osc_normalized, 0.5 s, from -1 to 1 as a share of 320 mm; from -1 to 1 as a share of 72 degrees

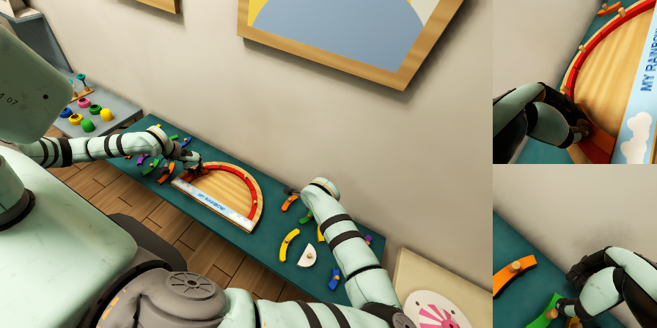R 544 -314 63, 0 0 -100, 100 -9 0, 26, tips 13 20 104, 20 59 106, 5 59 105. L 444 93 34, 1 -4 -100, -85 52 -3, 3, tips 13 -32 104, 20 -51 105, 5 -44 105. Base. Camera 70 -300 707, 58 29 -76, 53 -85 8

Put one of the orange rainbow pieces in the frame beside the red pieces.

[0.006, 0.104, -0.014, 0.000, 0.000, 0.000, 0.35, 0.000, 0.000, 0.000, 0.000, 0.000, 0.000, 0.000, 0.000, 0.000, 0.002, -0.001, 0.003, 0.000, 0.000, 0.000, 0.86, -0.004, 0.018, 0.002, 0.002, -0.021, 0.006, -0.001, -0.008, 0.000, 0.000, 0.000, 0.000]
